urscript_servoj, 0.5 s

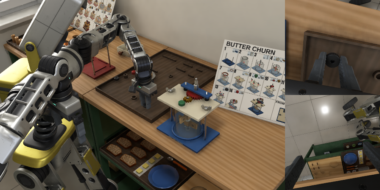R joints 117 57 -70 130 -49 110 -162, 250 -198 332, 0 0 -100, -91 41 0, 110. L joints 77 85 -95 136 76 -79 116, 281 307 59, 0 1 -100, -90 44 0, 24. Torso joints 439. Base. Camera 756 -806 970, -33 75 -58, 93 35 -7
servoj([2.0341, 0.9895, -1.2167, 2.2756, -0.8552, 1.9250, -2.8255]) # right
rq_move(0) # right
servoj([1.3400, 1.4824, -1.6577, 2.3730, 1.3216, -1.3714, 2.0294]) # left
rq_move(199) # left
set_torso([0.439])
set_base([0.000, 0.000, 0.0000])

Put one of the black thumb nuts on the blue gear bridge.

servoj([1.5229, 1.4738, -1.4339, 2.3653, 1.6356, -1.6399, 2.0668]) # left
rq_move(213) # left
set_base([0.000, 0.000, 0.0003])
